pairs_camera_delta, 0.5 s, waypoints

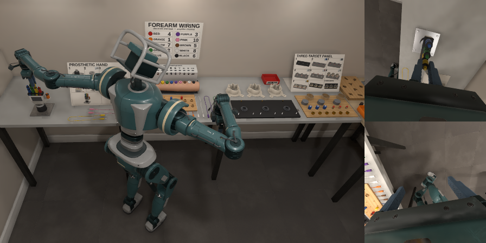R 196 34 1540, -6 71 71, 15 71 -69, 110. L -948 -242 1706, -6 71 70, -8 -71 70, 16. Base. Camera 2120, 6 -71 -71

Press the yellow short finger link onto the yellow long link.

R: position x=+0 y=+0 z=+0 | L: position x=+1 y=+3 z=+3 rotation rx=+0.2 ry=+0.1 rz=+0.0 grip=-16 | base forward=+0 left=+0 turn_left=+0.0
